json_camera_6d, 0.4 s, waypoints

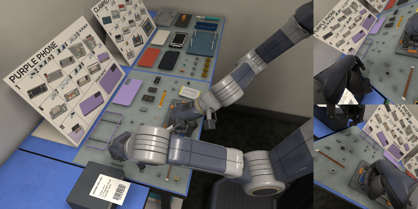R 82 98 775, 2 71 70, -96 -19 22, 0, tips 18 39 106, 20 50 106, 6 44 68, -10 40 61, -21 39 55. L -68 158 649, 2 71 71, 64 53 -55, 15, tips 17 -26 106, 17 -68 108, 7 -44 74, -10 -40 66, -22 -39 59. Base. Camera 636, -3 -71 -71
{"right": {"position": [0.082, 0.098, 0.775], "rotation": [-0.291, 0.678, -0.675, -0.957, -0.191, 0.220], "gripper": 0.000, "thumb": [0.018, 0.039, 0.106], "index": [0.020, 0.050, 0.106], "middle": [0.006, 0.044, 0.068], "ring": [-0.010, 0.040, 0.061], "little": [-0.021, 0.039, 0.055]}, "left": {"position": [-0.068, 0.158, 0.649], "rotation": [0.770, -0.460, 0.442, 0.638, 0.535, -0.554], "gripper": 0.015, "thumb": [0.017, -0.026, 0.106], "index": [0.017, -0.068, 0.108], "middle": [0.007, -0.044, 0.074], "ring": [-0.010, -0.040, 0.066], "little": [-0.022, -0.039, 0.059]}, "base": [0.000, 0.000, 0.000]}

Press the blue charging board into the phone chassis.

{"right": {"position": [0.084, 0.101, 0.776], "rotation": [-0.287, 0.683, -0.672, -0.957, -0.183, 0.223], "gripper": 0.000, "thumb": [0.018, 0.043, 0.105], "index": [0.020, 0.049, 0.106], "middle": [0.006, 0.045, 0.065], "ring": [-0.010, 0.041, 0.059], "little": [-0.021, 0.041, 0.052]}, "left": {"position": [-0.068, 0.157, 0.650], "rotation": [0.770, -0.460, 0.442, 0.638, 0.534, -0.555], "gripper": 0.015, "thumb": [0.017, -0.026, 0.106], "index": [0.017, -0.068, 0.108], "middle": [0.007, -0.044, 0.074], "ring": [-0.010, -0.040, 0.066], "little": [-0.021, -0.039, 0.059]}, "base": [0.000, 0.000, 0.000]}
